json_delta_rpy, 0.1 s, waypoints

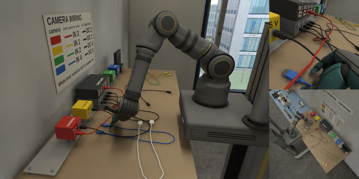R 475 68 18, 49 -4 -87, -8 -100 0, 18, tips 13 18 104, 13 61 105, 6 37 62. Base. Camera 280 740 495, 13 -90 -41, -99 -14 1

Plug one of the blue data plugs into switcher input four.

{"arm": {"position": {"x": 22.2, "y": -1.9, "z": -5.1}, "rotation": {"roll": 0.1, "pitch": -0.2, "yaw": 0.1}, "thumb": {"thumb_x": 0.1, "thumb_y": -0.1, "thumb_z": 0.0}, "index": {"index_x": 0.0, "index_y": 0.1, "index_z": 0.0}, "middle": {"middle_x": 0.0, "middle_y": 0.0, "middle_z": 0.1}}, "base": {"forward": 0.3, "left": 0.0, "turn_left": 0.0}}
